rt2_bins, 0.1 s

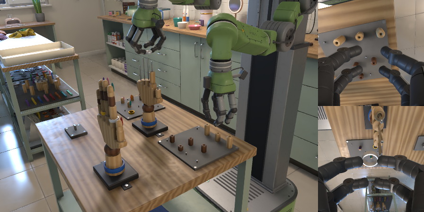R 545 -18 1057, -1 -25 -97, 100 -1 -1, 19, tips 18 -18 131, 18 17 131, -18 11 129, -18 -12 129. L 468 257 891, -1 -1 -100, 21 98 -1, 28, tips 18 22 147, 18 -22 147, -18 -21 147, -18 22 147. Base. Camera 1010 800 1269, -48 -78 -40, -84 54 -5

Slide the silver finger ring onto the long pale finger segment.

0 132 139 124 128 128 128 247 128 128 128 128 128 128 128 128 128 128 128 128 126 132 120 128 128 118 198 128 128 128 128 128 128 128 128 128 128 128 128 128 128 128
